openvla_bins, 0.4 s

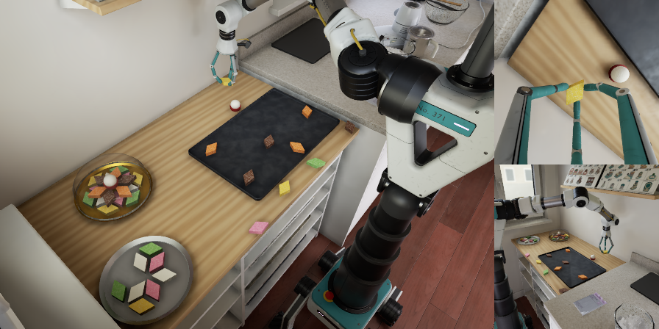R -86 -355 1457, -6 63 77, -43 69 -59, 35, tips 0 -26 199, 18 11 199, -21 13 200. Base. Camera 915, 0 -67 -74

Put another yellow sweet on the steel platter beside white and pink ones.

118 177 82 134 86 88 29 128 128 128 128 128 128 128 128 128 128 128 128
